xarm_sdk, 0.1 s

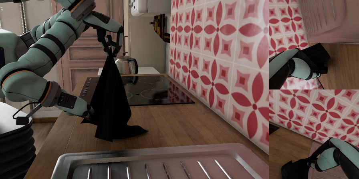R 545 186 259, -18 29 -94, 85 53 0, 0, tips 13 33 104, 14 44 105, 5 38 52. L 488 140 82, -28 71 -65, -93 -36 0, 0, tips 10 -34 105, 15 -40 105, 5 -38 53. Camera 955 -233 323, -60 75 -27, 78 62 0
right.set_servo_cartesian([545.4, 186.0, 258.9, 180.0, -20.3, 121.9])
right.set_gripper_position(0)
right.move_thumb(12.6, 32.8, 104.1)
right.move_index(14.1, 44.2, 104.8)
right.move_middle(5.2, 38.3, 52.3)
left.set_servo_cartesian([487.9, 140.4, 81.8, 179.6, 49.8, -69.3])
left.set_gripper_position(0)
left.move_thumb(10.0, -33.8, 105.0)
left.move_index(14.6, -40.4, 104.7)
left.move_middle(5.4, -37.8, 52.8)

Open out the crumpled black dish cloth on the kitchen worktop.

right.set_servo_cartesian([545.5, 186.0, 258.9, 180.0, -20.3, 121.9])
right.move_thumb(15.5, 56.0, 93.1)
right.move_index(17.9, 23.2, 93.7)
right.move_middle(5.2, 38.3, 52.2)
left.set_servo_cartesian([488.1, 140.3, 81.5, 179.7, 49.9, -69.3])
left.move_thumb(16.2, -61.1, 92.1)
left.move_index(19.9, -16.3, 91.4)
left.move_middle(5.4, -37.8, 52.7)
